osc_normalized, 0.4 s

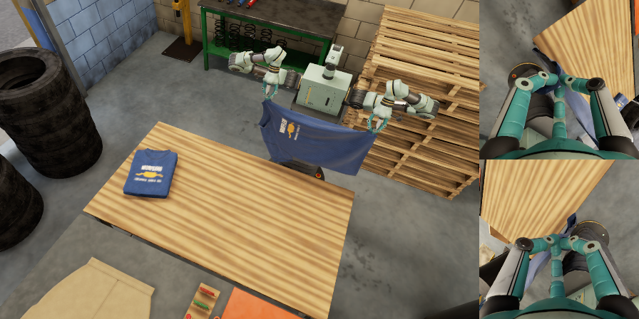R 327 -272 497, 37 0 -93, -93 -7 -37, 0, tips 0 -8 144, 1 8 142, -7 -2 142. L 325 328 496, 38 0 -93, 93 0 38, 3, tips 0 9 144, 9 -5 144, -8 -4 143. Base. Camera 1591 62 1604, -57 -21 -80, -40 91 4

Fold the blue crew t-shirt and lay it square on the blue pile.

[0.002, 0.002, -0.218, 0.000, 0.000, 0.000, 0.49, 0.000, 0.000, 0.000, 0.000, 0.000, 0.000, 0.000, 0.000, 0.000, 0.002, 0.001, -0.219, 0.000, 0.000, 0.000, 0.54, 0.000, 0.000, 0.000, 0.000, 0.000, 0.000, 0.000, 0.000, 0.000, 0.000, 0.000, 0.000]
